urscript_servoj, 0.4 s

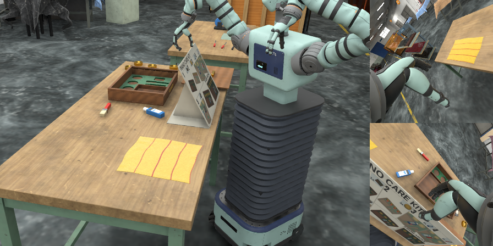R joints -21 145 50 105 153 -98 121, 420 -225 295, -27 26 -93, 65 -66 -37, 45, tips 13 10 105, 18 68 105, 3 68 105. L joints 152 96 -95 122 -117 118 -150, 379 269 403, 1 -1 -100, -97 -26 0, 81, tips 13 10 103, 18 -89 104, 3 -90 105. Torso joints 225. Base. Camera 1353 1113 725, -52 -73 -45, -83 56 4
servoj([-0.3626, 2.5386, 0.8663, 1.8357, 2.6638, -1.7180, 2.1057]) # right
rq_move(113) # right
set_thumb([0.013, 0.010, 0.105]) # right
set_index([0.018, 0.068, 0.105]) # right
set_middle([0.003, 0.068, 0.105]) # right
servoj([2.6570, 1.6683, -1.6660, 2.1380, -2.0463, 2.0517, -2.6182]) # left
rq_move(0) # left
set_thumb([0.013, 0.010, 0.103]) # left
set_index([0.018, -0.089, 0.104]) # left
set_middle([0.003, -0.090, 0.105]) # left
set_torso([0.225])
set_base([0.000, 0.000, 0.0000])

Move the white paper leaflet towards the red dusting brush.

servoj([-0.4082, 2.5248, 0.9151, 1.8614, 2.6332, -1.7175, 2.1441]) # right
rq_move(114) # right
set_thumb([0.013, 0.010, 0.104]) # right
servoj([2.6579, 1.6674, -1.6657, 2.1366, -2.0466, 2.0528, -2.6193]) # left
